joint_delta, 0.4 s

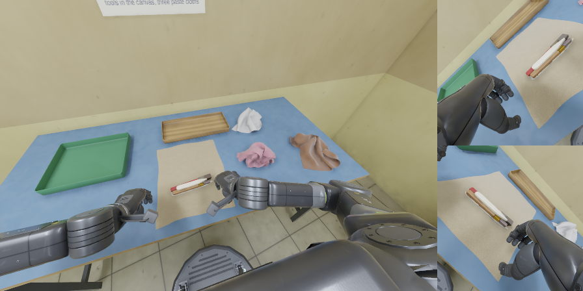R joints 30 43 -62 142 14 -92 62, 310 -111 62, 0 0 -100, 98 21 0, 44, tips 15 17 125, 21 76 126, 4 76 125, -12 76 122, -28 77 109. L joints 71 58 -101 143 23 -77 88, 320 160 73, 0 -3 -100, -99 13 0, 41, tips 15 -20 124, 21 -76 126, 4 -76 125, -12 -76 121, -27 -79 109. Torso joints 310. Base. Camera 81 -21 600, 64 -19 -74, -27 -96 1

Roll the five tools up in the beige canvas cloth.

R466512479487455538508494t500504500i500497500m500498500r500497500l500498500 L477410467481455458517485t501493499i500507499m500504500r500503500l500503500 B500500500
